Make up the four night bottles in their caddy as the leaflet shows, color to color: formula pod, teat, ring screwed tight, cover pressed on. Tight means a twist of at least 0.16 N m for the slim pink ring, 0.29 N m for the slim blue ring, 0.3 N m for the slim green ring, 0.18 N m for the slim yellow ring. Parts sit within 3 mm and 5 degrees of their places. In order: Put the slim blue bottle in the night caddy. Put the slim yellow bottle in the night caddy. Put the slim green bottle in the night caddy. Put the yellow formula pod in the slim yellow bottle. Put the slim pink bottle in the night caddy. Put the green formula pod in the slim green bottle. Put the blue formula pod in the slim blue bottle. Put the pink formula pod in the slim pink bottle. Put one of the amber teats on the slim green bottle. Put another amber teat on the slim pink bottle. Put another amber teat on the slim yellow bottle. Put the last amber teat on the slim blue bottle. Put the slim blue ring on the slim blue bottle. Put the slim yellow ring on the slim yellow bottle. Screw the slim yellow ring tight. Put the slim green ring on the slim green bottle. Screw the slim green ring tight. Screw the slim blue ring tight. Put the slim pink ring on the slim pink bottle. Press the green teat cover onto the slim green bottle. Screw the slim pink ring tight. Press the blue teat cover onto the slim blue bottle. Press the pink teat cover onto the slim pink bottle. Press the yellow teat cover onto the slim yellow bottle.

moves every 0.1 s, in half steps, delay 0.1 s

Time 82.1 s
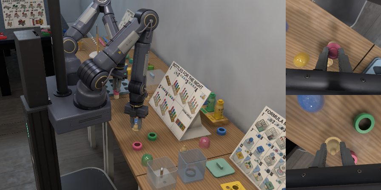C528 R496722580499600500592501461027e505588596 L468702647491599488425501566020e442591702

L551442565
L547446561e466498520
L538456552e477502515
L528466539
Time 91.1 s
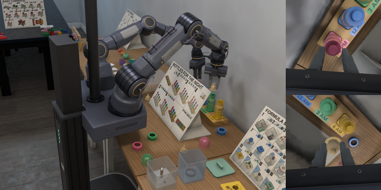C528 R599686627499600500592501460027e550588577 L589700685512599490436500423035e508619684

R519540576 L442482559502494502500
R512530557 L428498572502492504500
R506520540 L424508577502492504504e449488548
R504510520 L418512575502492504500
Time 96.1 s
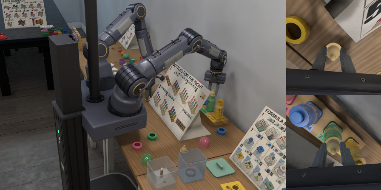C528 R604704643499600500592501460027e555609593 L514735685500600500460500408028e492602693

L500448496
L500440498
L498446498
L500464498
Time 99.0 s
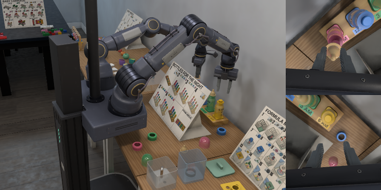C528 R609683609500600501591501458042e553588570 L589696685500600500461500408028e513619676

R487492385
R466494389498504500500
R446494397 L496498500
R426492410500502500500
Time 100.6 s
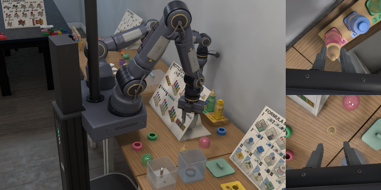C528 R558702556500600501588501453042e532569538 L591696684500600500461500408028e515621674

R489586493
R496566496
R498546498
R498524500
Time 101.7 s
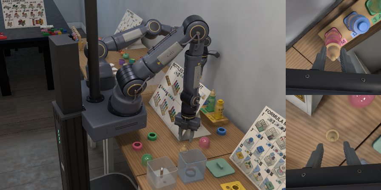C528 R556721554500600501588501453042e552584552 L591696684500600500461500408028e514621674

R496498502
hold
hold
hold
R498518502 L494510499
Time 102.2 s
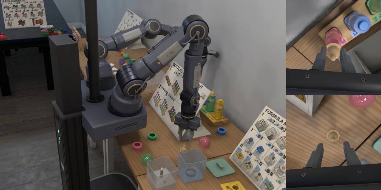C528 R556721555500600501588500453042e552584552 L591696684500600500461500408028e514620674

R496540502 L492520499
R496554502 L494526499
R498552500 L496524498
R496546498 L496524498
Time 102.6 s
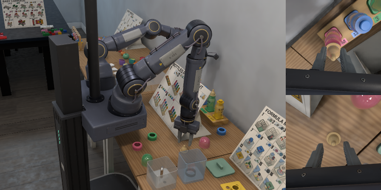C528 R556728555500600501588501453042e558591557 L590700684500600500461500408028e514621675

R496534496 L496522498
R498518498 L496512498
L496502500
hold
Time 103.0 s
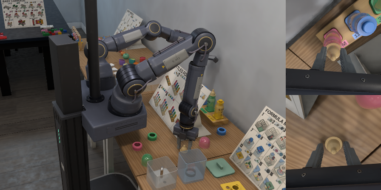C528 R556735555500600501588501453042e563599561 L590704684500600500461500408028e514623675

R498498500500500500480
hold
hold
hold
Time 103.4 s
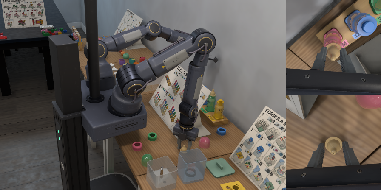C528 R556735555500600501588501453031e563599561 L590704684500600500461500408028e514623675

hold
hold
R498496500500500500493
R498490500500500500504
R498482500
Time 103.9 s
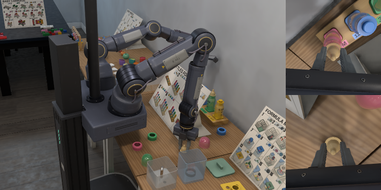C528 R556735555499600501588501453028e563599561 L590704684500600500461500408028e514623675

R500462500
R500446500
R498442498
R496454498
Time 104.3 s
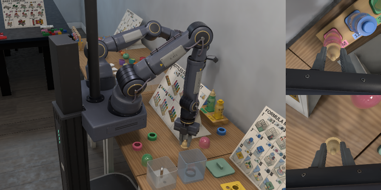C528 R556727555500600501588501453028e558591557 L590704684500600500461500408028e514623675

R498474498
R498492500
R498498500
hold
R498494500 L496502500500500500514
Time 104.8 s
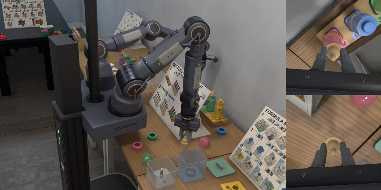C528 R556722555499600501588501453028e553585553 L590704684500600500461500408028e514623675

R498476502
R500452502
R508422503
R516402502
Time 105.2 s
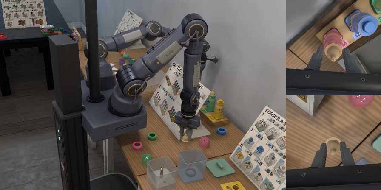C528 R556717555499600501588501453028e549581550 L590705684500600500461500408042e514623675

R531396507e413442443
R549406511
R572430516
R587456519 L498498500
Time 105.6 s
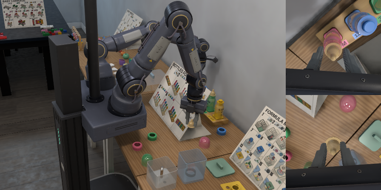C528 R563697556500600501588500453028e532569538 L589704684500600500461500408042e514623675

R599472521500502500500 L498490498
R603478523 L498478498
R604482529 L498462498
R601482537 L498448498
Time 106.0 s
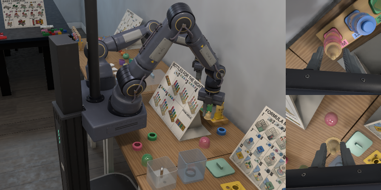C528 R583689560499600500588501453028e537572539 L590702684500600500461500408042e514622675

R594482550 L496428500
R586482565500502498500 L494414503
R564482584 L492412501500502500500
R547482601 L492410499500504500500
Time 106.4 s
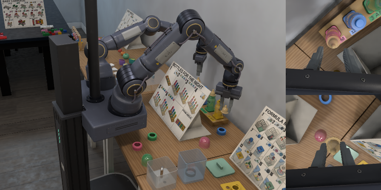C528 R604686570499600500588501452028e547579546 L590689684500600500461501408042e512615674

R528484610 L488406497500504500500e489470495
R512488609500502500500 L480402498500506500500
R499490605 L471406495498508500500
R494492607 L461408490498514500500
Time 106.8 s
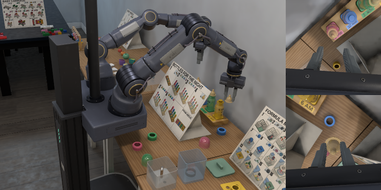C528 R611683592499600500587501451028e552585558 L588669683501600501458501409042e509606674

R496502605 L442434484498522498500
R497516603 L424462482498530496500
R497538585 L410496486498534498500
R497558563 L404520484498536498500
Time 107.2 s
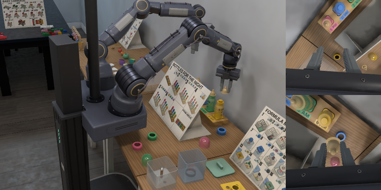C528 R611684615499600500587501451028e555592572 L576655681502600499445500417042e496592678

R498560534 L399536481498538498500
R499546510 L401540477496538498500e423470533
R500526500 L399538477496538498500e425476528
L399532481496536498500
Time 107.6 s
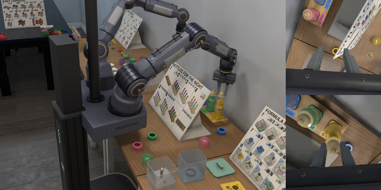C528 R611695624499600500587501451028e557600580 L556661677503600497424500435042e478581685

L399530479496538498500
L399532475496538498500
L402532473496536498500
L400536473496538500500
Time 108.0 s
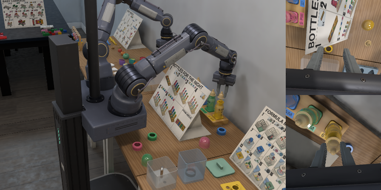C528 R611697624499600500587501451028e558601580 L535668673504600493409501458042e462576687

L401536477496538500500
L399538481496538500500
L399536481496538500500
L397538479496538500500
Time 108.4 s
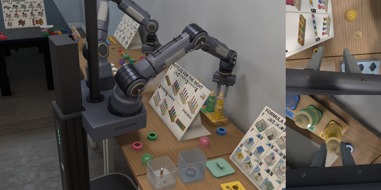C528 R611697624499600500587501451028e558601580 L514676668502599490401501484042e450572686

L405544482496534500500
L412558488496532500500
L429574492496526500500
L445584492498518500500
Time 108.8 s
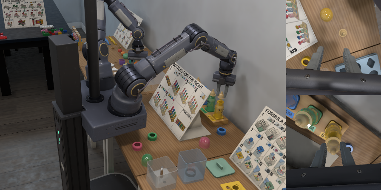C528 R611696624499600500587501451028e558601580 L494687665499599487401501511042e443571685

L461588490498512502500
L475588491500508502500e572558552
L485590494500506500500e584562547
L489584495e586560533
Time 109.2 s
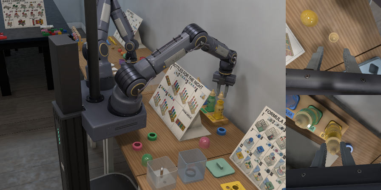C528 R611697624499600500587501451028e558601580 L485705664497599485402500521042e453581695

L494562497e570548518
L498544496e550538513
L500522498
hold
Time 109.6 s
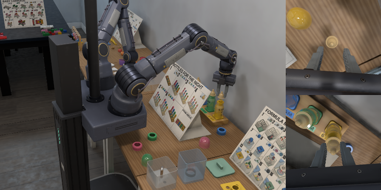C528 R611696624499600500587501451028e558601580 L484720663497599485403500522042e468591700

hold
hold
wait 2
R500498496 L502498498
hold
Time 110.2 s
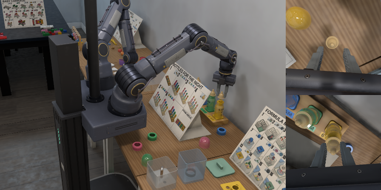C528 R611697624499600500587501451028e558601580 L484721663497599485403500522042e469592701

L500500498
hold
hold
R498510500 L500520498
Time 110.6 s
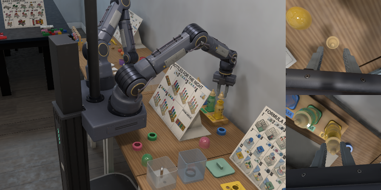C528 R611696623499600500587501451028e558601580 L485721663497599485403500522042e469592701

R498520500 L500542498
R500524500500502500500 L500554498
R500522500 L498556496
R500518498 L497548494
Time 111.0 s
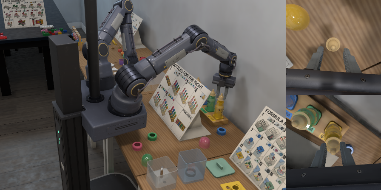C528 R611700624499600500587501451028e559603580 L485728663497599485403500522042e474601704

R500516498 L497534492
R498510498 L500516496
L500506498
L498500498
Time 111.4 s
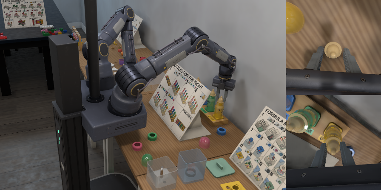C528 R611703624499600500587501450028e559605581 L485736662497599485403500522042e475611709

L498498498500502500480
hold
hold
hold
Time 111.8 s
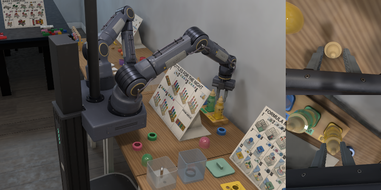C528 R611703624499600500587501450028e559605581 L485736662497599485403500523042e475611709

hold
hold
hold
L498492496
L498480496
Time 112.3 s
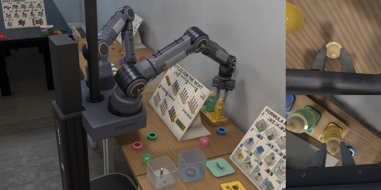C528 R611703624499600500587501450028e559605581 L485736662497599485403500523027e475611709

L498458496
L500440498
L500440496
L500452496
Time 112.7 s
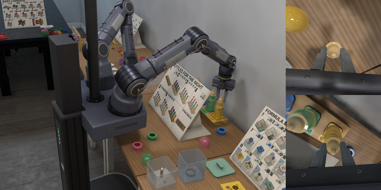C528 R611703624499600500587501450028e559605581 L485726662497599485403500523027e474601704

L500476496
L500492498
hold
hold
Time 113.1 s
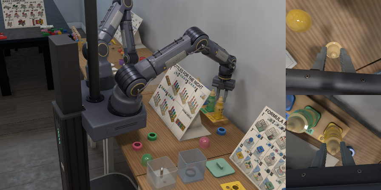C528 R611703624499600500587501450028e559605581 L485722661497599485403500523027e473593699

R500500498500500500514 L498476500
L500450502
L504420502502498500500
L506404499500496500500
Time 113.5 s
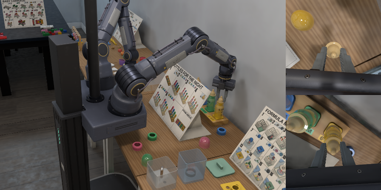C528 R611703624499600500587501450028e560605581 L485715662497599486403500523027e468588697

L514392498500496500500
L526394497498494500500
L544396499498490500500
L556408500498486500500
